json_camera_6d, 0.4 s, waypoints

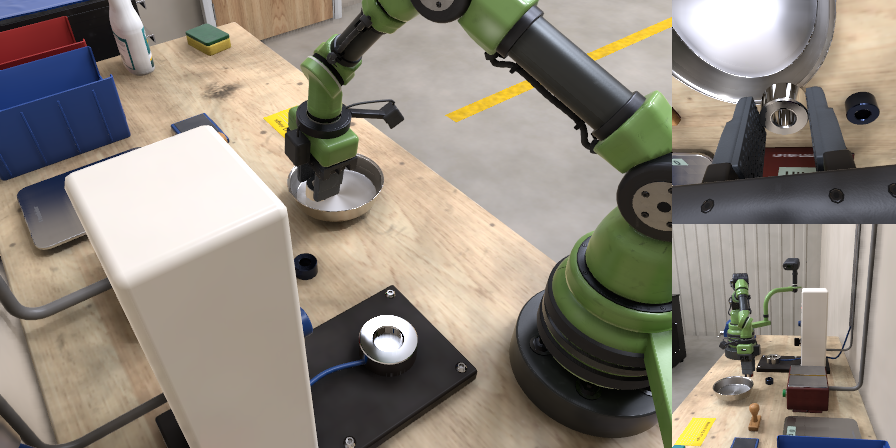R -25 -62 783, -8 66 74, 54 66 -53, 33. Camera 580, -4 -73 -69
{"arm": {"position": [-0.025, -0.062, 0.783], "rotation": [0.839, -0.357, 0.411, 0.538, 0.658, -0.526], "gripper": 0.033}}

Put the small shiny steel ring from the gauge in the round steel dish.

{"arm": {"position": [-0.001, -0.095, 0.830], "rotation": [0.916, -0.301, 0.266, 0.399, 0.620, -0.676], "gripper": 0.000}}
